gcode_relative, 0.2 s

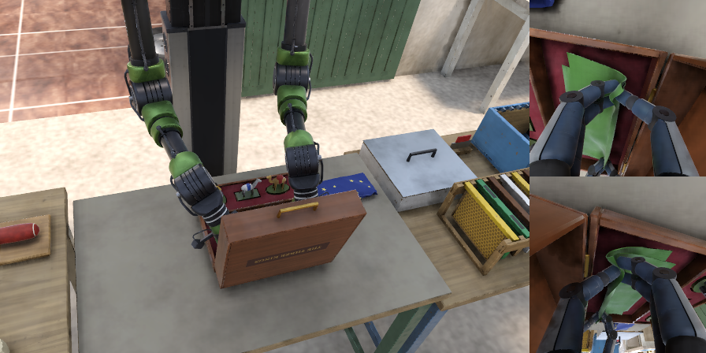R 545 -81 38, -11 26 -96, -93 -36 1, 0, tips 0 -5 142, 12 7 144, -12 6 144. L 544 104 36, -11 0 -99, 99 5 -11, 0, tips 0 4 142, 12 -7 145, -12 -7 144. Base. Camera 1184 -293 985, -65 28 -71, 32 94 9

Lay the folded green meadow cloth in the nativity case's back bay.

T1 G91 G1 X0.5 Y0.2 Z0.1 A0.0 B-0.2 C0.0 S0.0
T1 M100 (thumb) 0.0 -1.8 1.0
T1 M100 (index) 0.0 1.2 0.5
T1 M100 (middle) 0.0 1.1 0.9
T2 G91 G1 X0.4 Y-0.1 Z0.2
T2 M100 (thumb) 0.0 1.9 1.1
T2 M100 (index) 0.0 -1.5 1.0
